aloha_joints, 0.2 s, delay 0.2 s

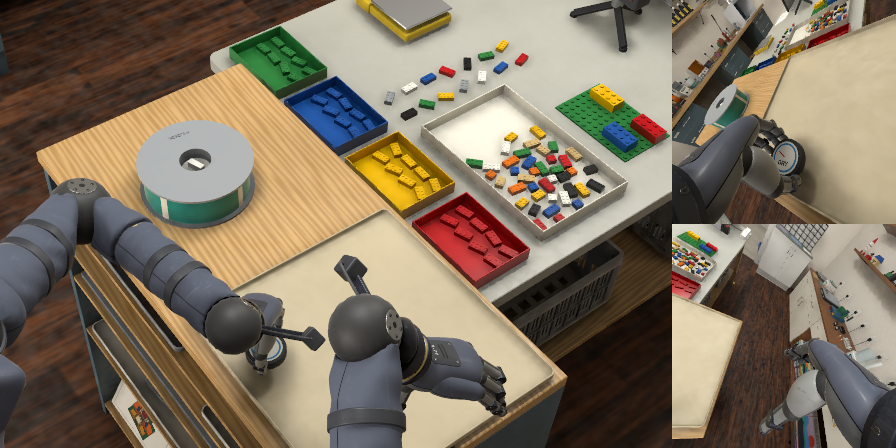R joints 102 13 -74 83 -115 96 -115, 596 4 1167, 0 0 -100, 100 0 0, 96, tips 15 -12 123, 21 106 124, 4 106 125, -13 107 122, -28 104 102. L joints 62 56 -72 123 41 -114 117, 468 310 911, 1 2 -100, -47 -88 -2, 54, tips 15 -14 124, 21 -83 125, 4 -83 125, -12 -77 122, -28 -88 109. Torso joints 681. Camera 250 -602 2218, 22 63 -74, 95 -30 3
[1.074, 0.986, -1.249, 2.140, 0.711, -1.983, 2.041, 0.56, 0.015, -0.014, 0.124, 0.021, -0.083, 0.125, 0.004, -0.083, 0.125, -0.012, -0.077, 0.122, -0.028, -0.088, 0.109, 1.780, 0.234, -1.293, 1.449, -2.014, 1.675, -2.010, 1.00, 0.015, -0.012, 0.123, 0.021, 0.106, 0.124, 0.004, 0.106, 0.125, -0.013, 0.107, 0.122, -0.028, 0.104, 0.102, 0.681]

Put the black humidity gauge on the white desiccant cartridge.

[1.106, 1.095, -1.199, 2.163, 0.764, -1.929, 1.923, 0.41, 0.016, -0.031, 0.122, 0.021, -0.073, 0.125, 0.004, -0.076, 0.124, -0.012, -0.077, 0.122, -0.028, -0.090, 0.109, 1.780, 0.234, -1.293, 1.449, -2.014, 1.675, -2.010, 1.00, 0.015, -0.012, 0.123, 0.021, 0.106, 0.124, 0.004, 0.106, 0.125, -0.013, 0.107, 0.122, -0.028, 0.104, 0.102, 0.681]
